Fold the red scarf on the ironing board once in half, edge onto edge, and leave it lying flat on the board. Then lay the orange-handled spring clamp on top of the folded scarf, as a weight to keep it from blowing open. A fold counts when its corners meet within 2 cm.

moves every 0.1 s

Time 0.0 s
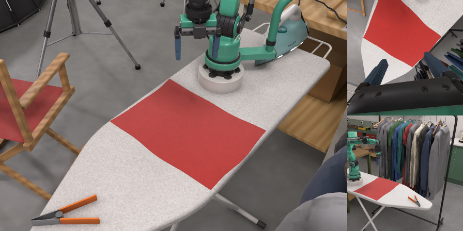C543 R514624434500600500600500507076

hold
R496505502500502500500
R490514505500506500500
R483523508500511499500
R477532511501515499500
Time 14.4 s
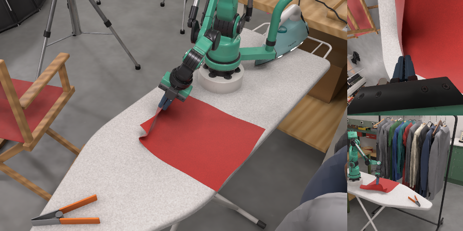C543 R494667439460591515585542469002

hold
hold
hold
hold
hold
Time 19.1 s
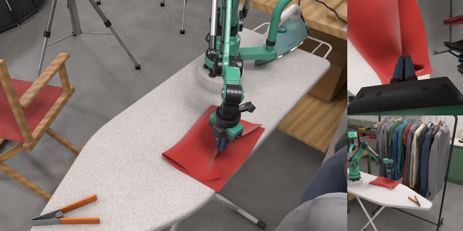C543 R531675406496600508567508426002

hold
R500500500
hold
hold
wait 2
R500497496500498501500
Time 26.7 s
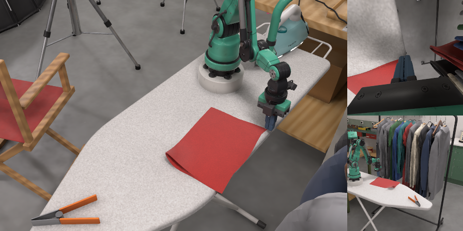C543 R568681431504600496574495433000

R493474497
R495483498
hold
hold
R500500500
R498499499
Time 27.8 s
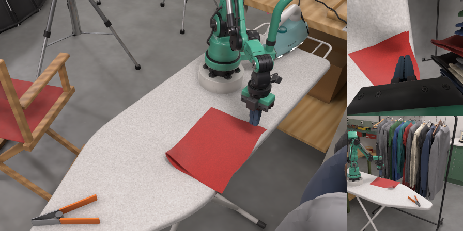C543 R552672425504600497574495433000

R453492480
R451494480500500501500
R451497482
R450499482
R450500482
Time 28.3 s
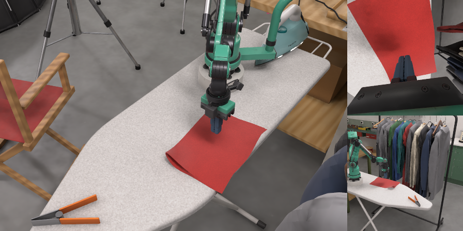C543 R525669415503600498574496433000

R451501483
R451501484
R453501484
R457504485
R469513491
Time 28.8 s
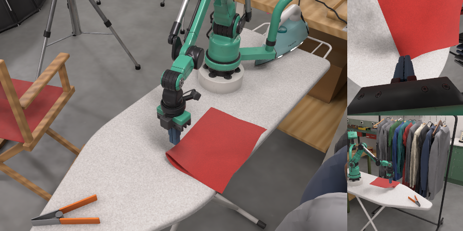C543 R499670407503600498574496433000

R481522498
R488523502
R491520503
R495517503
R496515502
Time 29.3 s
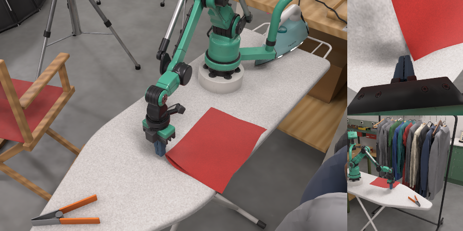C543 R492681408503600498574496433000

R498508501
hold
hold
R500488500
R499477500
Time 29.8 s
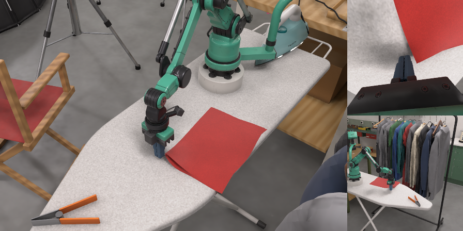C543 R492681408503600498574497433000

R503476499
R508481496
R510491494
R510502494
R506512497
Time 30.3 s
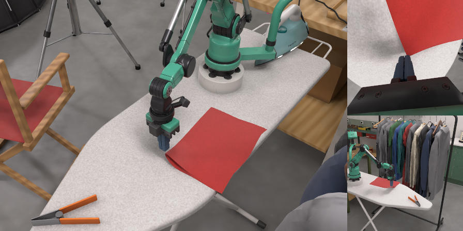C543 R495674406503600498574497433000

R500518500
R498517501
R497515501
R497511502
R498507502
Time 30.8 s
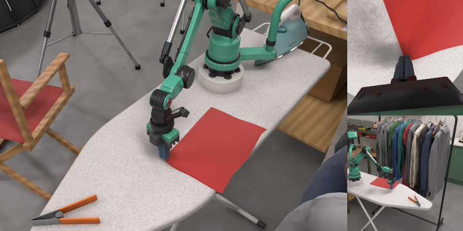C543 R495682406503600498574496433000

hold
R500501500
hold
hold
R500488500
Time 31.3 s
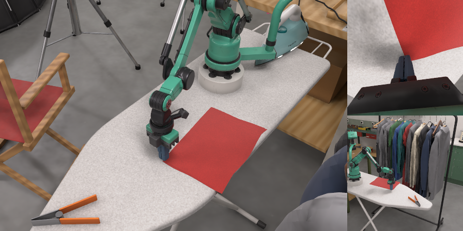C543 R494682407503600498574497433000

R498476498499501501507
R489473491497503505500
R478477482494506509510
R470486477492508511500
R468495474491508512505
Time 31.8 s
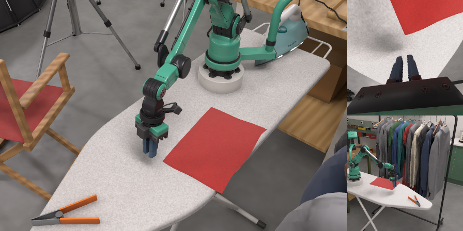C543 R484671399488599489568500426015

R467498473490509513500
R466499473490509514506
R466498473490509514500
R467498474490509513505
R467498474490509513500
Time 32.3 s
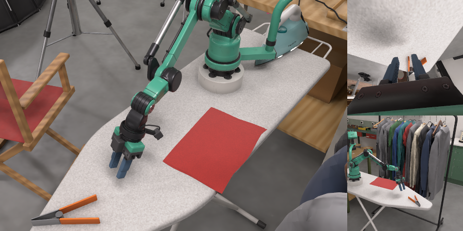C543 R465670384461589476554501416026

R470498476491508512500
R478498482494506509500
R485499488496504506500
R492500494497502503500
R497500498499501501503
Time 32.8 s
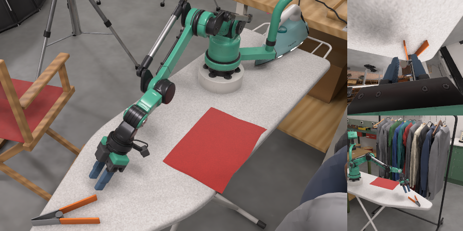C543 R456670377448581473546500411026

hold
hold
hold
hold
hold
R497508498
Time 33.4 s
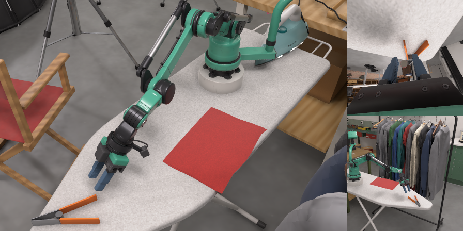C543 R456670377448581473546500411029

R494517496
R491522495
R490524494500501500493
R492520495
R495515497
